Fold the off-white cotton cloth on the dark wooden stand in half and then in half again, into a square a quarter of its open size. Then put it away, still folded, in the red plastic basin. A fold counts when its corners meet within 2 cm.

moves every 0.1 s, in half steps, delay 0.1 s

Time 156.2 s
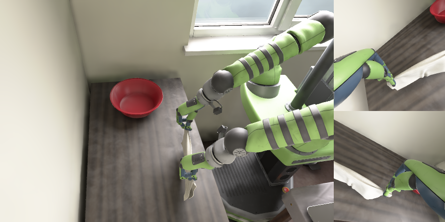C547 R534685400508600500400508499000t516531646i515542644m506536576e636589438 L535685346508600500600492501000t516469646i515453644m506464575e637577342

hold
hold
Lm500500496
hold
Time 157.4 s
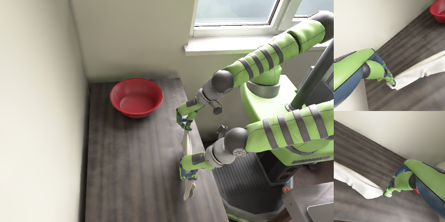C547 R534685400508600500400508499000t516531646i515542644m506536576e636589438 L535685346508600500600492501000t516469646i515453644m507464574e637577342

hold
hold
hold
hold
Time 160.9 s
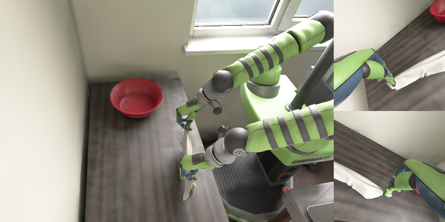C547 R534685400508600500400508499000t516531646i515542644m506536576e636589438 L535685346508600500600492501000t516469646i515453644m507464574e637577342

hold
hold
hold
hold
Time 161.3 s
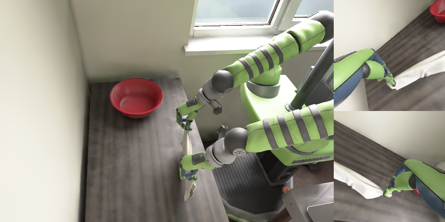C547 R534685400508600500400508499000t516531646i515542644m506536576e636589438 L535685346508600500600492501000t516469646i515453644m507464573e637577342

hold
hold
hold
hold
hold
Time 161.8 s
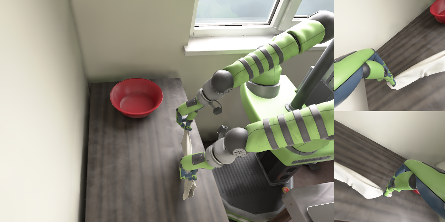C547 R534685400508600500400508499000t516531646i515542644m506536576e636589438 L535685346508600500600492501000t516469646i515453644m507464573e637577342

hold
hold
hold
hold
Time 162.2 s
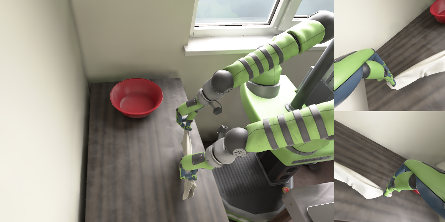C547 R534685400508600500400508499000t516531646i515542644m506536576e636589438 L535685346508600500600492501000t516469646i515453644m507464573e637577342

hold
hold
hold
hold
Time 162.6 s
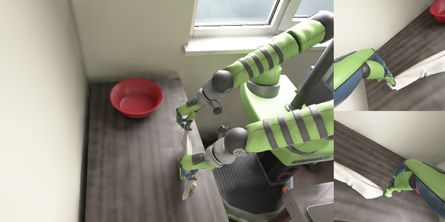C547 R534685400508600500400508499000t516531646i515542644m506536576e636589438 L535685346508600500600492501000t516469646i515453644m507464573e637577342

hold
hold
hold
hold
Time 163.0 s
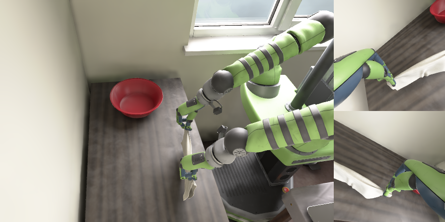C547 R534685400508600500400508499000t516531646i515542644m506536576e636589438 L535685346508600500600492501000t516469646i515453644m507464573e637577342

hold
hold
hold
Lm500500496
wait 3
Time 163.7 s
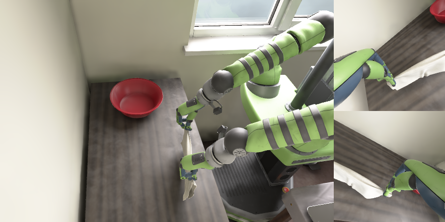C547 R534685400508600500400508499000t516531646i515542644m506536576e636589438 L535685346508600500600492501000t516468646i515453644m506464573e637577342

Lm500500496
hold
hold
Lm500500496
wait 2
Lm501499496
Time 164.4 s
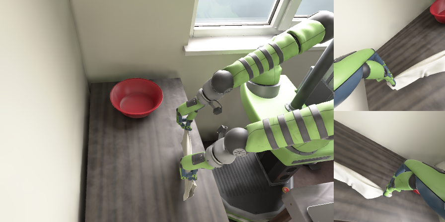C547 R534685400508600500400508499000t516531646i515542644m506536576e636589438 L535685346508600500600492501000t516468646i515453644m507463570e637577342

hold
hold
Lm500500497
hold
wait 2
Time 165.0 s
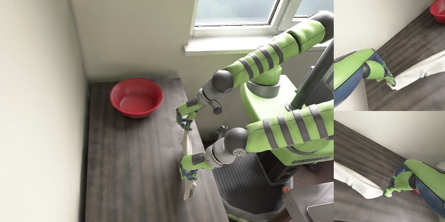C547 R534685400508600500400508499000t516531646i515542644m506536576e636589438 L535685346508600500600492501000t516468646i515453644m507463569e637577342

hold
Lm500500497
hold
hold
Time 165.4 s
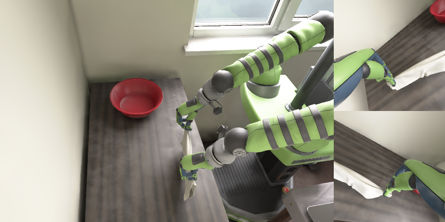C547 R534685400508600500400508499000t516531646i515542644m506536576e636589438 L535685346508600500600492501000t516468646i515453644m506464569e637577342

hold
hold
hold
hold
hold
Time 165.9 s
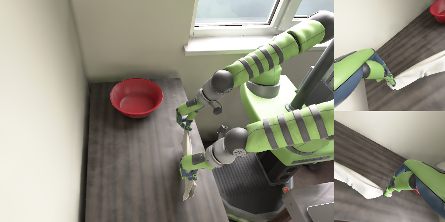C547 R534685400508600500400508499000t516531646i515542644m506536576e636589438 L535685346508600500600492501000t516468646i515453644m506464569e637577342

hold
hold
hold
hold
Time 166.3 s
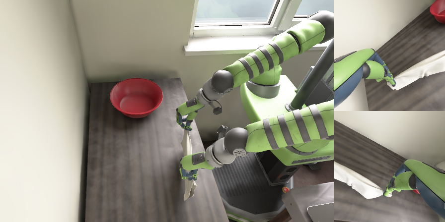C547 R534685400508600500400508499000t516531646i515542644m506536576e636589438 L535685346508600500600492501000t516468646i515453644m506464569e637577342

hold
hold
hold
hold
